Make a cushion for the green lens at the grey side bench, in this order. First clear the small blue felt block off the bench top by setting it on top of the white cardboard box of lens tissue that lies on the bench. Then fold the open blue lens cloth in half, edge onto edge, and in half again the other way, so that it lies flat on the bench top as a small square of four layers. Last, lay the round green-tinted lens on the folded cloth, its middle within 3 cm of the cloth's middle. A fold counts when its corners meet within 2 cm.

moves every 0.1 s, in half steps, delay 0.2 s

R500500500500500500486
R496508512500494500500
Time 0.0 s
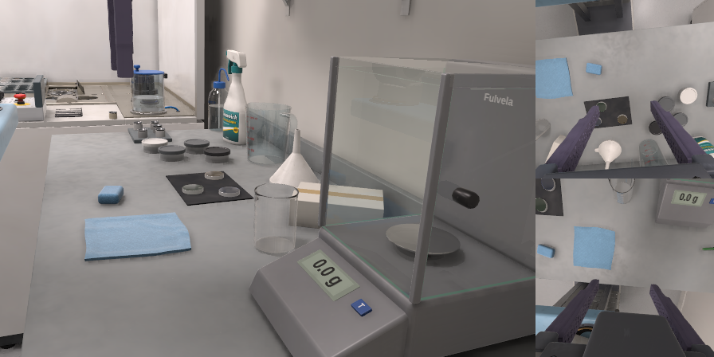C518 R457515405500600500536500407080e385438403 L430516510500600500464500593080e360438491

R489520530501486498500
R479536555503472500500
R468552577504460498500
R463562593504452498500
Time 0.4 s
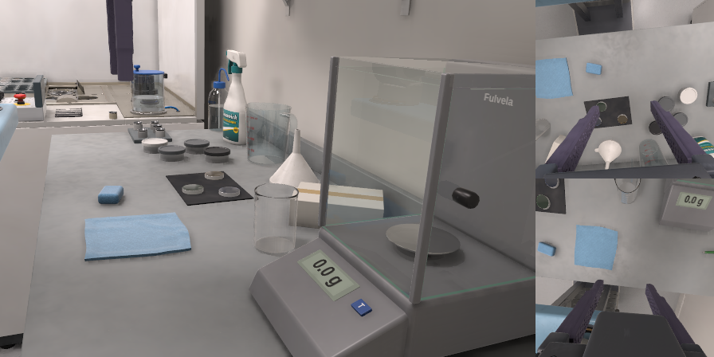C518 R455518409501600500543500410066e384438403 L430516510500600500464500593080e360438491

R459568601505450497500
R459568604505448497500
R457570604505448497500
R457570604507446498500
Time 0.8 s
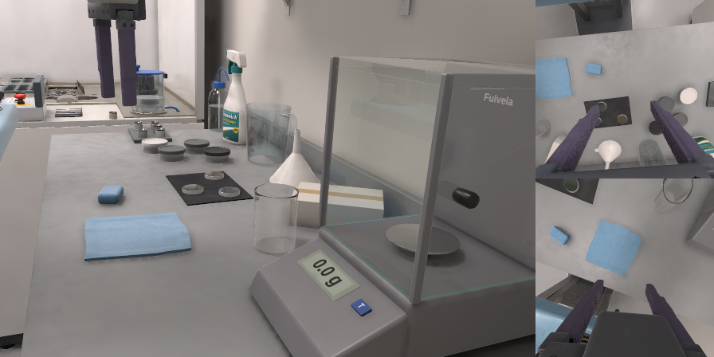C518 R449528424501600502564501424066e383438402 L430516510500600500464500593080e360438491

R457570604507446498500
R458570605507448498500
R458570605507448498500
R458570605507448498500
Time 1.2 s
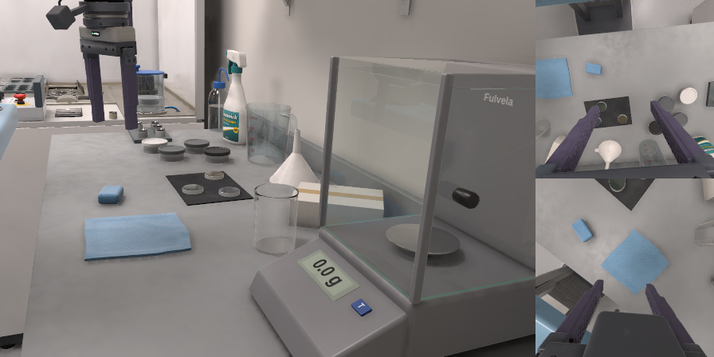C518 R442541442502600506586502448066e388437404 L430516510500600500464500593080e360438491

R458570605507446498500
R457570604507446498500
R458572602507446498500
R464576592507452498500
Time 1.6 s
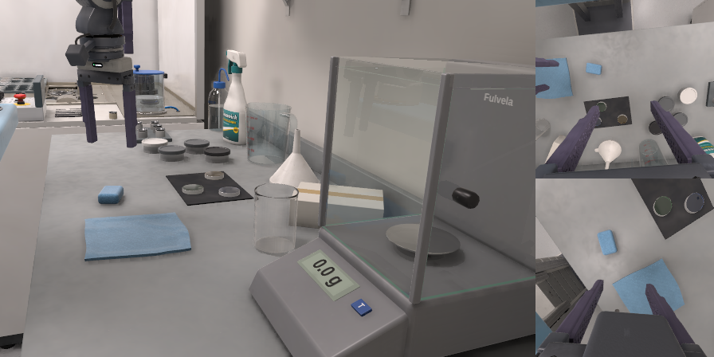C518 R434554462500600509598501482066e399440417 L430516510500600500464500593080e360438491

R471580577504460498500
R480576553504474498500
R489564530
R494544513
